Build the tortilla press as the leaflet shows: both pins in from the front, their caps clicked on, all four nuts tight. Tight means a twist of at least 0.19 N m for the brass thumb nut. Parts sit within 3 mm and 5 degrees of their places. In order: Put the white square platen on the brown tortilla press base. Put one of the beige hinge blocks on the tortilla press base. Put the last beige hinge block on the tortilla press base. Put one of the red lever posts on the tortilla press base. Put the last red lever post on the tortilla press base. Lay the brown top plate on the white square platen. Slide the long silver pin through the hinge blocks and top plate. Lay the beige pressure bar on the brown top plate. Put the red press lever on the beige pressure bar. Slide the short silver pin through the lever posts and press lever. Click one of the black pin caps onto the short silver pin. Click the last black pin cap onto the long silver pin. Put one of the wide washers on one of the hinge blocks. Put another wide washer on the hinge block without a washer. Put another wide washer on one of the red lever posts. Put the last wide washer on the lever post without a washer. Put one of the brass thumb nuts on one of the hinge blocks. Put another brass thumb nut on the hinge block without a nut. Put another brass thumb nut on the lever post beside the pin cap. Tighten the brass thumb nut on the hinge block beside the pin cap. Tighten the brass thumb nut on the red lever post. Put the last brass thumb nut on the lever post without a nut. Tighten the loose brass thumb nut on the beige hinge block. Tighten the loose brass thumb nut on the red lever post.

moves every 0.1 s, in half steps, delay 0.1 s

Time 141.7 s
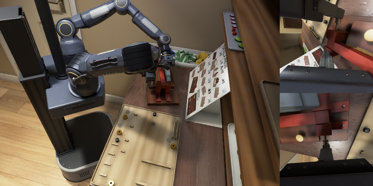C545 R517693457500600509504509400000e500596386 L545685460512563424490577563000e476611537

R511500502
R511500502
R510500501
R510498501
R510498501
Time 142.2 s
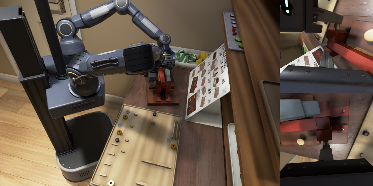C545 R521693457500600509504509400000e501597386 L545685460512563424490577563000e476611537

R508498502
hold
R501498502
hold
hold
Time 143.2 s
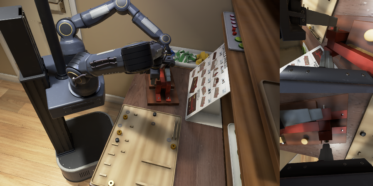C545 R522686457500600509504509400000e499595386 L545685460512563424490577563000e476611537

R500476493506512501500
R501492476515532505500
R501498458527554509500
R500496442536576515500
R503498431544590524500e411506415
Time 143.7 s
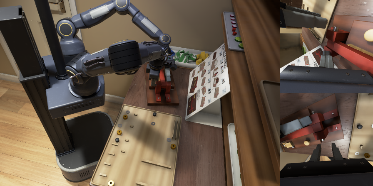C545 R523682451500597523474523406032e490591379 L545685460512563424490577563000e476611537

R505506427548592533500
R506522425551592541500
R504542426549584549500
R504560426548580555500 L498510501
R503564436544566553500
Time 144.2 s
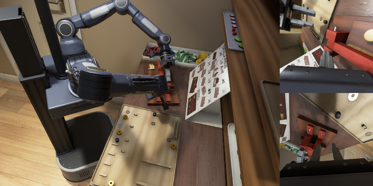C545 R524688432503579561409527469032e469601357 L545685460512564424490577563000e476611537

R503560446538552547500
R501538466524532532500
R498520482511516517500
R498506494504506507500
hold
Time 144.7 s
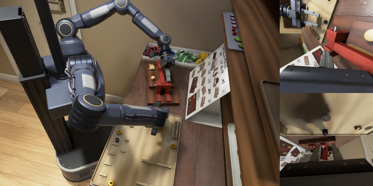C545 R525699421505563578400500507032e462620347 L545685460512563424490577563000e476611537

hold
hold
R498504501
R498512501
R498524501
R498532501
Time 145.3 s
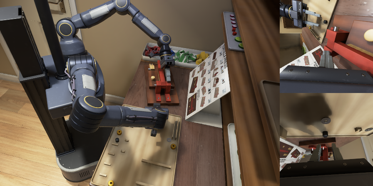C545 R525701421505563578400500507032e463622346 L545685460512563424490577563000e476611537

R498536501
R498532501497500499500
R498524501
R498516501
hold
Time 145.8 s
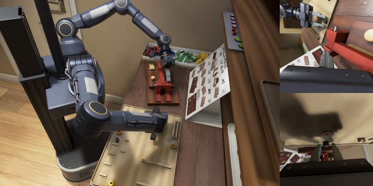C545 R525709421505563577400500506032e465627346 L545685460512563424490577563000e476611537

hold
hold
R498498501500500500468
hold
hold
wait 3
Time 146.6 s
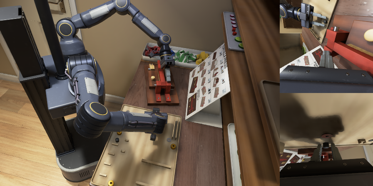C545 R525709421505563577400500506021e465628346 L545685460512563424490577563000e476611537

hold
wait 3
R498488501 L496498501504500499500
R497474499 L490484499510500501500
R497444499 L477462498522502500500
R497418499 L463448495533502502500
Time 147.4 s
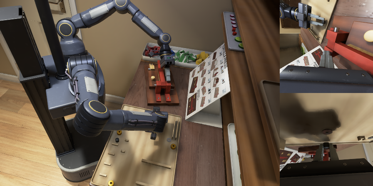C545 R525706421505563577400500506017e465626346 L544683459512567427490574566000e476609536

R501398504499500503500 L452462493543504503500
R505396511498502511500e494428520 L446486495551506505500
R520404530492512532500 L446500495554508505500
R535416549486522555500 L447504496551506505500
R551440567476530573500 L448506498549506506500
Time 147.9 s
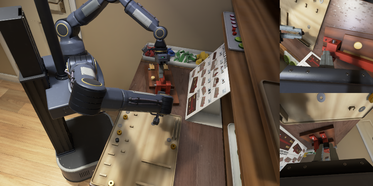C545 R528681425499567574402485513017e464607351 L532677458506591459492541591000e467589518

R554466572469536580500 L452504500547506505500
R559484579462542585500 L457508497542506506500
R557494580455542582500 L463514498537504505500
R559500583450544581500e624538617 L471528500527504504500
R559502583444546579500e619556630 L480542499516504502500
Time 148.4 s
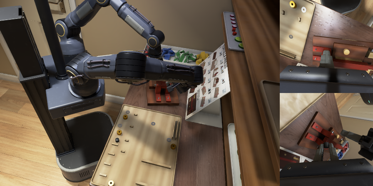C545 R543675444468576556445436554017e494598377 L521680457501600495495505600000e460585497

R553510573445540569500e600568631 L489552502508502502500
R539520560455530551500 L496550501503500501500
R526536540470520534500 L497542499
R510552520487512516500 L497526499
R501558504495504503500 L497512499
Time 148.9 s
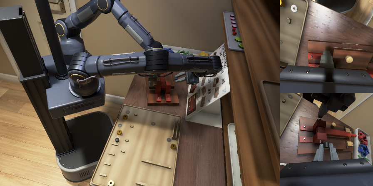C545 R555681459444573539495449586017e517614407 L520692457500600500496500600000e463590491

R496556501
R497544502
R498526501
R497512499
hold
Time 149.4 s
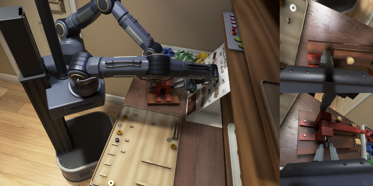C545 R555692459444573539496450587017e520621409 L520693457500600500496500600000e463591491

hold
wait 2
L501498502
L504498502
R496498501 L507498503
R494498502 L507498503
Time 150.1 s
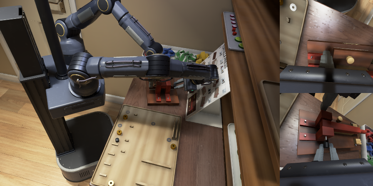C545 R555692459444573539496450587017e520621408 L520693457500600500496500600000e463592491

R492498503 L506498501
R491498501
R490498499 L500498500
R487498499
R486498500
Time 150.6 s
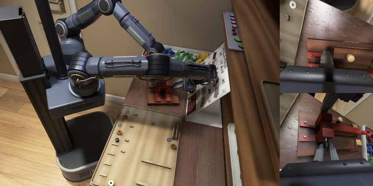C545 R553693459444573539496450587017e519620407 L522693457500600500496500600000e464593491

R486498500
R487498502
hold
R498500501 L498498501
R503500501 L497500502500500500500
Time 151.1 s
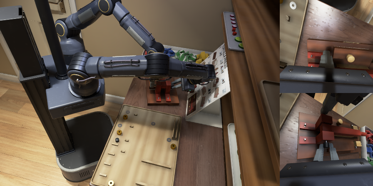C545 R551692459444573539496450587017e518618406 L522693457500600500496500600000e464593491

hold
L497498499
hold
hold
R498502501
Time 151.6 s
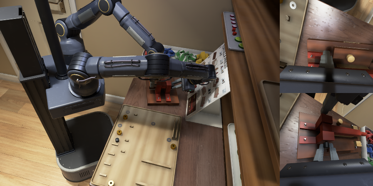C545 R552692459444573539496450587017e519619406 L522693457500600500496500600000e464593491

hold
R497502499
R499500498
R498498497
R497496499
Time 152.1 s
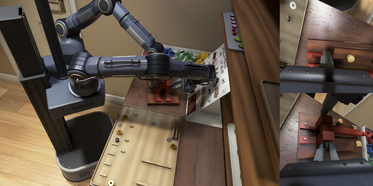C545 R552692459444573539496450587017e519619406 L522693457500600500496500600000e464593491

R497496502
R496496505500500500500
R496496505
R497498507
R498500504
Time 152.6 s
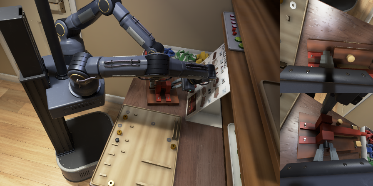C545 R552692459444573539496450587017e519619406 L522693457500600500496500600000e464593491

R497502502
R497504499
R497504499
R497502499
R497500499
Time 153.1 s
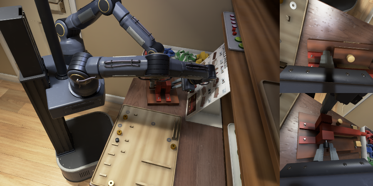C545 R552692459444573539496450587017e519619407 L522693457500600500496500600000e464593491

hold
hold
R498500501
R501500502
R506500501
